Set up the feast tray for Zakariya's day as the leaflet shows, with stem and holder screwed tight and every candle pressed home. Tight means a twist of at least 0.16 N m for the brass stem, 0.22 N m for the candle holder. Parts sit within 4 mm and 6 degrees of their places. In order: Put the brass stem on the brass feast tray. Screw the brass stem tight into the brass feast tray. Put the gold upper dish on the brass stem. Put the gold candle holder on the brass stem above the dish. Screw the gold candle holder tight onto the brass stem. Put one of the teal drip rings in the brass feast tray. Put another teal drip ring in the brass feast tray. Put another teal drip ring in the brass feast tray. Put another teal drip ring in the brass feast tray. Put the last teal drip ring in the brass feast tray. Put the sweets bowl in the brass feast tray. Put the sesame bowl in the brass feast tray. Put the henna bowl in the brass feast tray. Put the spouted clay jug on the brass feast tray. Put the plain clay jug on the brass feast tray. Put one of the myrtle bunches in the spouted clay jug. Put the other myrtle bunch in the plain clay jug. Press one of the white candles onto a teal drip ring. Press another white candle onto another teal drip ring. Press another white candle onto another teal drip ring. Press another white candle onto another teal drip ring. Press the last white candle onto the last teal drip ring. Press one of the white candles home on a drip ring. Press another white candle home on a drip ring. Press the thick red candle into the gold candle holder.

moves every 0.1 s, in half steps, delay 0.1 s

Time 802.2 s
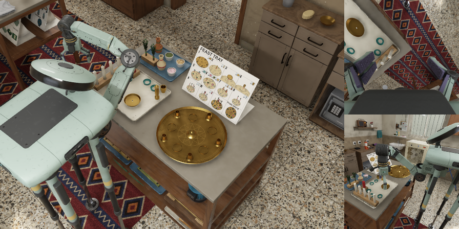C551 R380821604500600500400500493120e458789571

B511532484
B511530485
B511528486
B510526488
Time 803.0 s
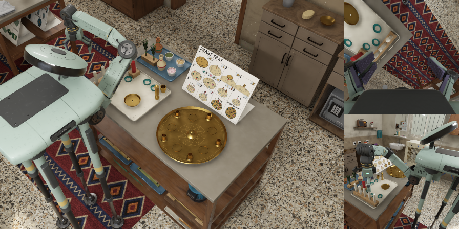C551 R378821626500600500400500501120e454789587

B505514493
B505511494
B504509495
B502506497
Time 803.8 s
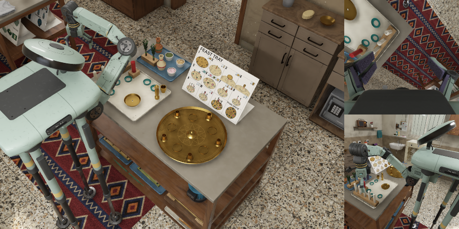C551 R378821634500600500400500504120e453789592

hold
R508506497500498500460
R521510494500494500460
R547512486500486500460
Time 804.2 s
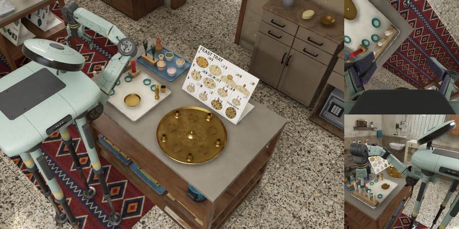C551 R380822633500600500400500503118e454789592

R574512478500476500460
R593514471500470502460
R599516468500470500460
R603516466498470500460e570528429
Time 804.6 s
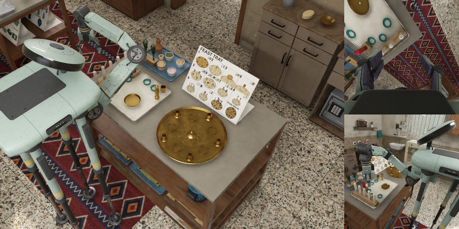C551 R396824628499600501401500485086e465796585

R601516468498468500460e561510413
R603516468500468498467e556506406
R605516468500468498500e548506402
R603516468498468498500e540504401
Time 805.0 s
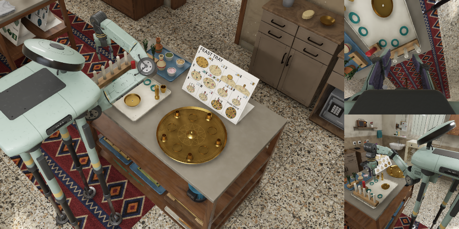C551 R418828621500600501407500462049e480800568

R599518468498468498500e532506406
R603518466498468500500e526506404
R603520466500468500500e518506405
R603520468500468498500e513508411
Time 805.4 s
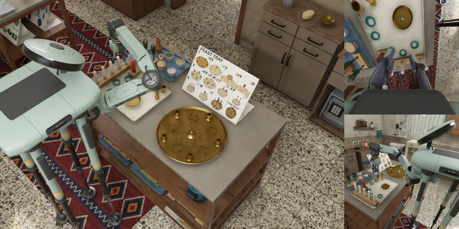C551 R440832614499600500419499442039e487802546

R601522468500468498500e507506414
R601524468500470498500e499500418
R603526468500468498500e498506426
R599528470500468498500e497508438
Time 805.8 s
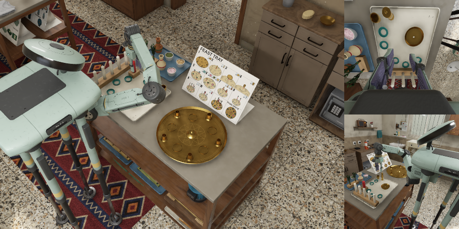C551 R462837607500600500434500425039e489804527

R597534470500470500500e497512444
R588540473500474500500e494508449
R580548474500478498500e493506457
R556552482500486498500e498516470
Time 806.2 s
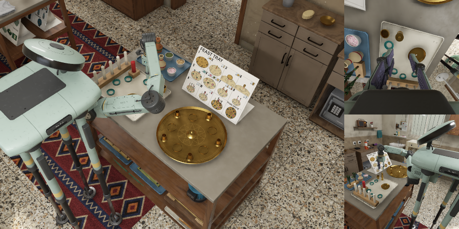C551 R482845601499600500452500412039e488806515

R533552491e503524482
R514540497
R504528498
R500514500
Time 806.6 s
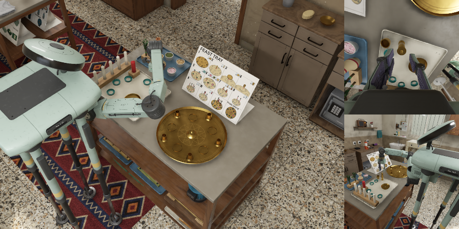C551 R489855599499600500455500410039e488810510

hold
hold
hold
R498518500
R498540500
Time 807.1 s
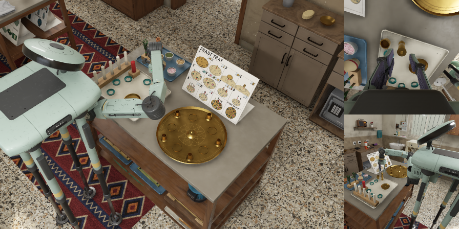C551 R489856599500600500455500411039e489811510

R498562500
R498574500
R500570500
R500558500
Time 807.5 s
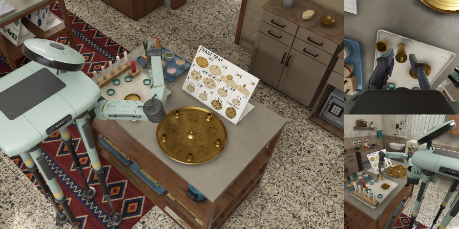C551 R488868599500600500455500411039e490817509

R500540500
R500526498
R500512500
R500504500
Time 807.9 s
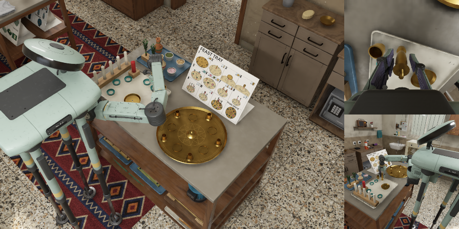C551 R488878598500600500455500411039e491822508

hold
hold
R500500500500500500476
hold
hold
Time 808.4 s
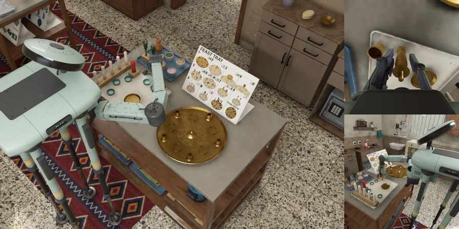C551 R488878598500600500455500411038e491822508

hold
hold
hold
R500496500
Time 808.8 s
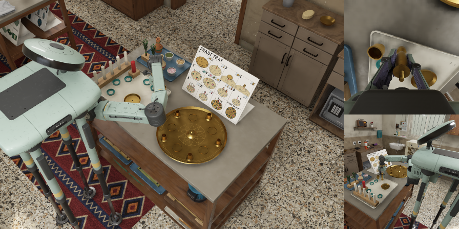C551 R488878599500600500455500411025e491822508

R500480500
R500460498
R505442492500498500500
R513430483500494498500
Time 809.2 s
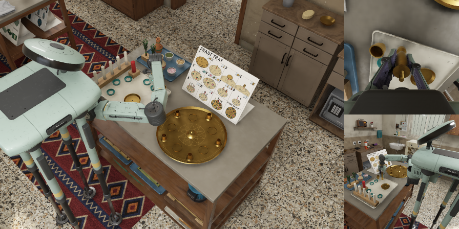C551 R488874598500600500455500411024e490820508

R531434460500484500500
R545448437500476500500
R554464426500474500500e469476435
R559476420498472500500e467476437
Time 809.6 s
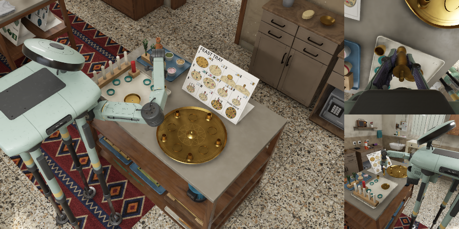C551 R494861590500600501465501406024e487816501

R561482417498470500500e471498439
R561488419500470500500e468496443
R561492417500470500500e464484447
R561494417498470498500e469494455
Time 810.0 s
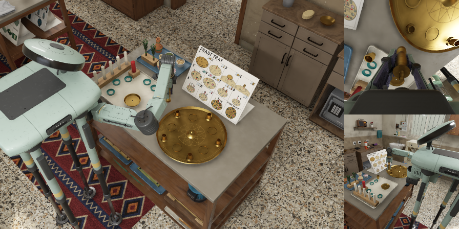C551 R507857572500600501487501401024e480813488

R561494417498470498500e477508462
R563498415498470500500e475502464
R561500417500470500500e472486470
R561502415500470498500e476496472
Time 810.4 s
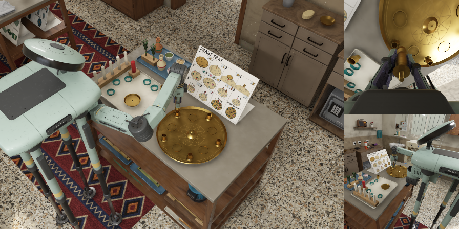C551 R520856554500600500509500400024e474813479

R561504421500470498500e486510479
R559512420498472498500
R547520436498478498500
R536530449500486498500
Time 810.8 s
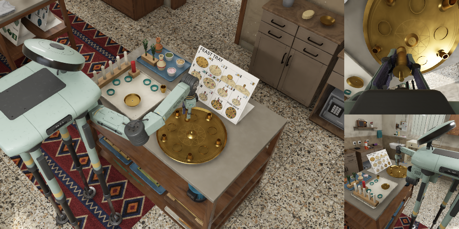C551 R533858537500600500530501405024e471814474

R522540472500492500500
R509546489
R502538500
R500526502
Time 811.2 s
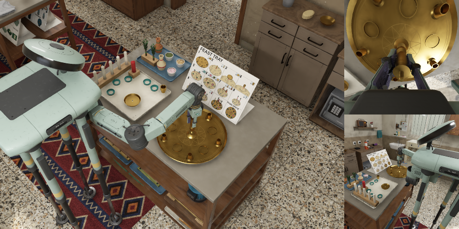C551 R539866529500600501537501407024e470819472

hold
R498502500
hold
R500500500
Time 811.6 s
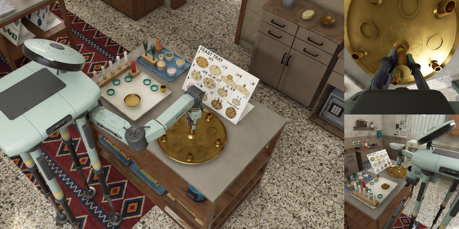C551 R539869529500600500537500407024e470821472

hold
hold
hold
R500500500
R500502500
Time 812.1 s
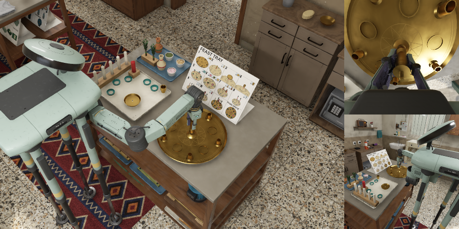C551 R539870529500600500537500407024e470821472

R500506500
R500508500
R500510500
R500510500
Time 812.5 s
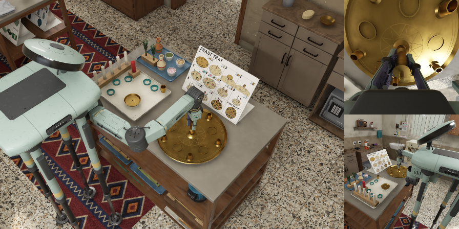C551 R539871529500600500537500407024e470822471

R500510500
R500508500
hold
hold
R500504500500546500500
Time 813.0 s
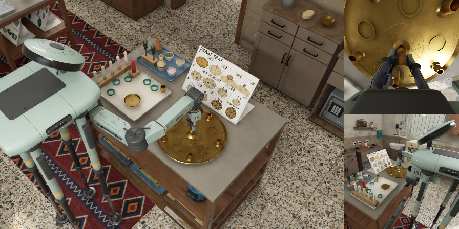C551 R539873530500600500537500407024e470823471

R500504500498590500500
R500504500498606500500
R500504500500610500500
R500504500500612500500
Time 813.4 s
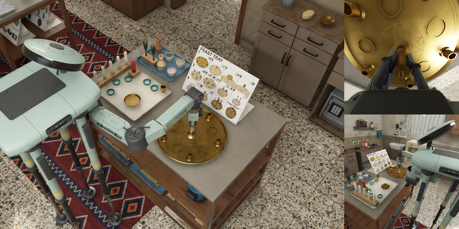C551 R538873530500600500487500401024e470821471

R500502500500608500500
R500502500500610500500
R500502500500608500500
R500504500500608500500
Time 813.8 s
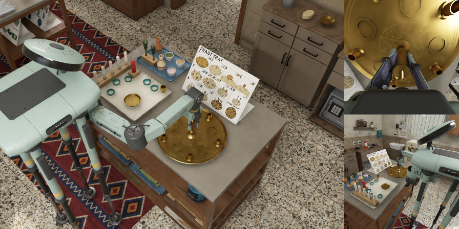C551 R538873530500600500419500442024e470818472

R500504500500610500500
R500504500500608500500
R500504500500610500500
R500504498500608500500
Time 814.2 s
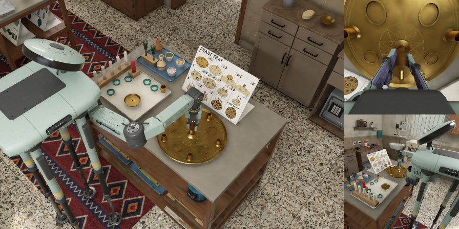C551 R539873530500600500402500518024e469814472

R500504498500606500500
R498504500500610502500
R498502500500608502500
R498502500500608500500
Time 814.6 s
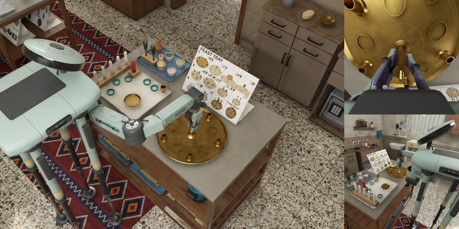C551 R539873530500600500445500583024e468810473

R498502500500608500500
R498502500500610502500e498486504
R498502500500606502500e502508498
R498502500500608502500
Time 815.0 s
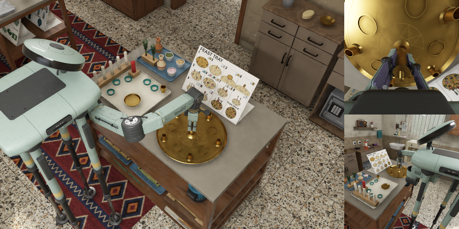C551 R539873530500600500522500598024e467806474

R498502500500606500500e500496502
R498502500500608500500e500508496
R498502500502610500500
R498502500502608500500
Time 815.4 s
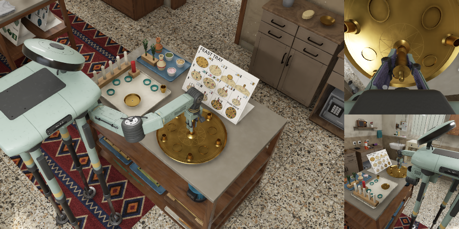C551 R539873530501600500586500552024e468807474

R498502500500608502500e500502500
R498502500500610502500e502510498
R498502500500600502500
R498502500500564502500
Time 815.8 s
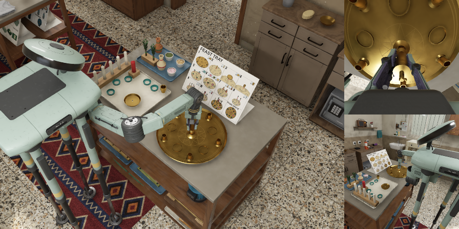C551 R539873530501600500597499474024e467806474

R498502500500524500500
hold
hold
R500498500500500500500
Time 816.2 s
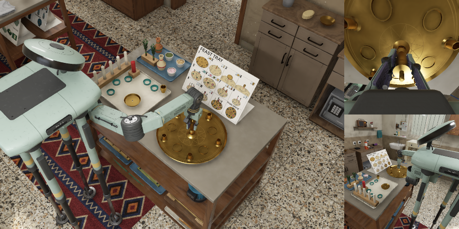C551 R539873530501600500585499447024e467804474

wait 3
R500500500500500500515
R500500500500500500509
hold
hold
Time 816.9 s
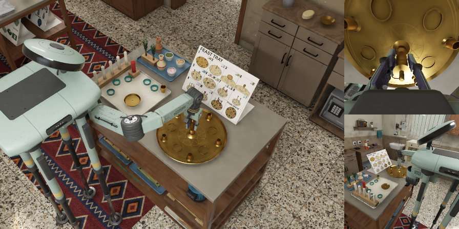C551 R539873530501600500585499447033e467804474

R500500500500496500500
R500502500500464502500
R498504500500424502500
R500504502500402500500
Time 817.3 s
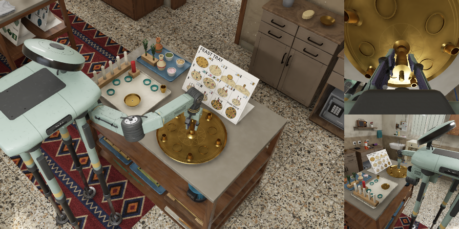C551 R539873530500600500593500463034e467805474

R500500500500394500500
R500500500500396500500
R500500500500396500500
R500500500500396500500
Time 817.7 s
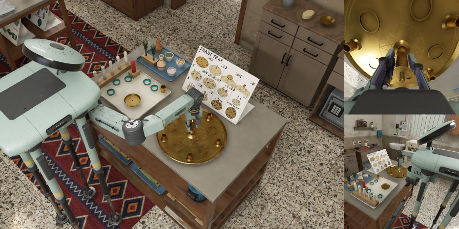C551 R538874530500600500592500539034e468810473

R500500500500398500500
R500500500500398500500
R500500500500396500500
R500502500500394500500
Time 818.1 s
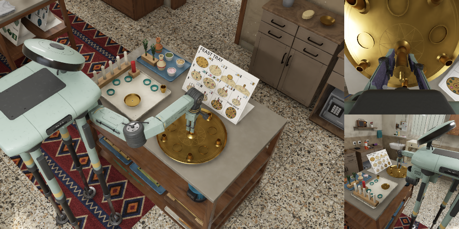C551 R538874530500600500539500592034e469814472

R500500500500396498500
R500500500500396500500
R500500500500396500500
R500500502500396500500
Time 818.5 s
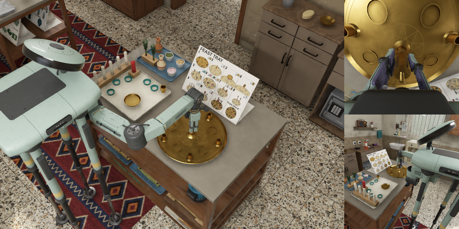C551 R538874530500600500464500593034e469817472

R500500500500396500500
R500500500500396500500
R500500500500396500500
R500500500500394500500
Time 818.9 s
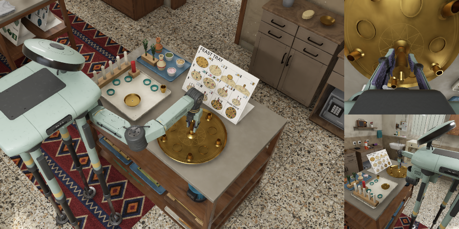C551 R538874530500600500409500542034e470820471

R500502500500396500500
R500502500500396500500
R500500500500396498500
R500498500500396498500e504516500
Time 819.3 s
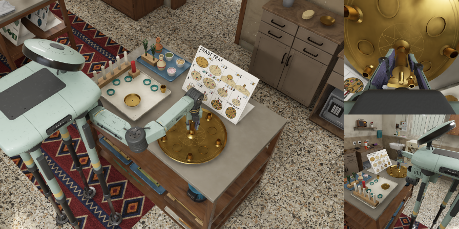C551 R538874530500600500406500467034e470822471

R500500500500396500500
R500502500500394500500
R500500500498396500500
R500500500498396500500
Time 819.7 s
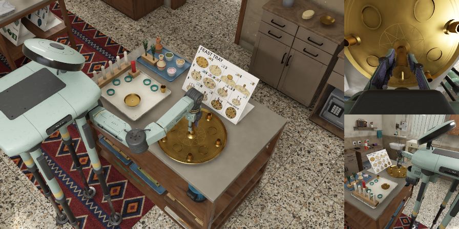C551 R538874530500600500456500410034e471825471

R500500500500396500500
R500500500500398500500
R500500500500398500500
R500500502500430500500
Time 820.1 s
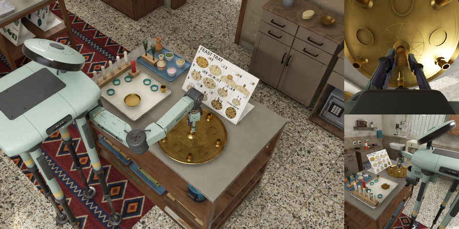C551 R538874530500600500531500405034e471827471

R500500500500470500500
hold
hold
R500500500500502500480
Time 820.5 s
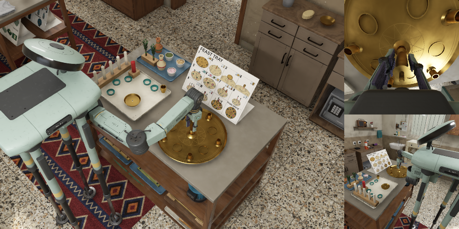C551 R538874530500600500551500414034e471827471

hold
hold
hold
hold
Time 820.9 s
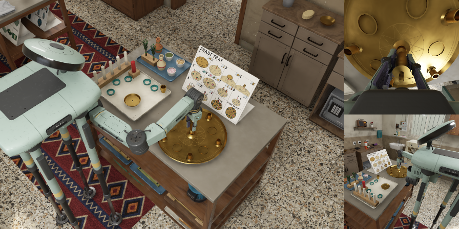C551 R539874530500600500551500414025e471827471

hold
R500500502500502500500
R500500502500534500500
R500500502500576500500
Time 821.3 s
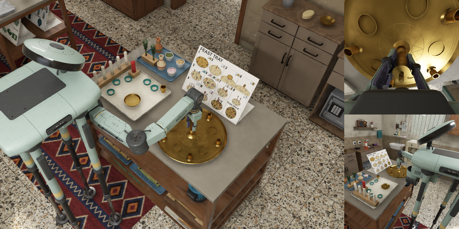C551 R539874530500600500548500412025e471827471

R500500502500598500500
R500500500500604500500
R500500500500604500500
R500500500500604500500e502498502
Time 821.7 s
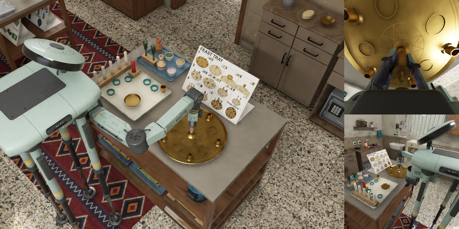C551 R538874530500600500479500402025e471826471

R500500500500604500500
R500500500500604500500
R500500500500604500500
R500500500500602500500
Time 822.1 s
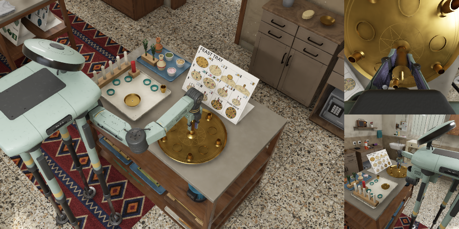C551 R538874530500600500416500445025e471824471

R500500500500580500500
R500500500500552500500
R500500500500538500500
R500500500500534500500
